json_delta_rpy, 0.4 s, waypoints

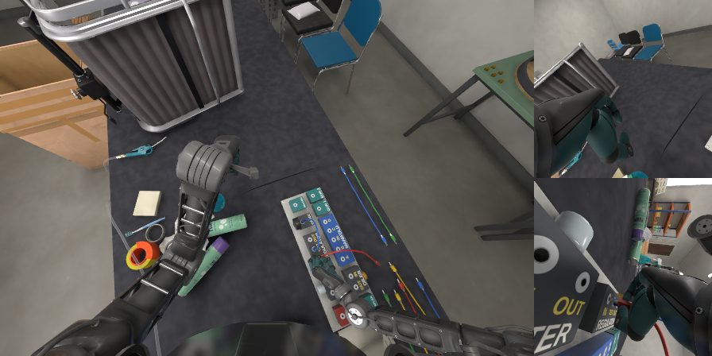R 187 -225 73, 84 -13 -53, 15 99 0, 1, tips 18 36 105, 18 59 107, 7 45 63, -10 43 56. L 450 91 419, 0 0 -100, -100 0 0, 11, tips 18 -28 106, 18 -65 107, 6 -43 75, -10 -41 66. Base. Head 0 69. Camera 216 0 895, 36 0 -93, 0 -100 0

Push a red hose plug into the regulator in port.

{"right": {"position": {"x": -7.4, "y": 1.6, "z": -5.4}, "rotation": {"roll": 0.0, "pitch": 0.1, "yaw": -0.3}, "grip": 0.00, "thumb": {"thumb_x": 2.0, "thumb_y": 16.4, "thumb_z": -9.1}, "index": {"index_x": 3.3, "index_y": -15.4, "index_z": -9.0}, "middle": {"middle_x": 0.0, "middle_y": -0.4, "middle_z": 0.0}, "ring": {"ring_x": 0.0, "ring_y": -0.3, "ring_z": 0.3}}, "left": {"position": {"x": 0.0, "y": -0.2, "z": 0.0}, "grip": 0.12, "thumb": {"thumb_x": -0.4, "thumb_y": 0.6, "thumb_z": 0.2}, "index": {"index_x": 0.0, "index_y": 0.0, "index_z": -0.1}, "middle": {"middle_x": 0.0, "middle_y": 0.0, "middle_z": 0.1}, "ring": {"ring_x": 0.0, "ring_y": 0.0, "ring_z": 0.1}}, "base": {"forward": 0.0, "left": 0.1, "turn_left": 0.0}}
